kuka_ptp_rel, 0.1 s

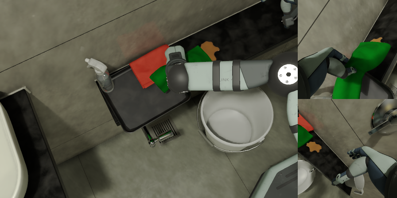R joints 143 -7 48 82 48 -22 1, 562 24 863, 0 0 -100, 100 0 0, 81, tips 13 -10 103, 18 89 104, 3 89 105, -11 90 102. L joints 111 -12 -61 83 -68 25 0, 620 285 714, 17 -7 -98, -93 32 -19, 7, tips 14 -21 104, 18 -40 105, 3 -40 106, -11 -40 103. Torso joints 481. Camera 183 512 1629, 38 -10 -92, -44 -89 -9

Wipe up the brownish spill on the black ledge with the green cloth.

R: PTP_REL {A1 -0.07, A2 0.01, A3 0.00, A4 0.10, A5 -0.02, A6 0.14, A7 0.07}
L: PTP_REL {A1 1.60, A2 -0.75, A3 4.74, A4 1.10, A5 3.21, A6 0.49, A7 -1.29}
L: GRIP(0.0)
SET_torso({t1 0.9})
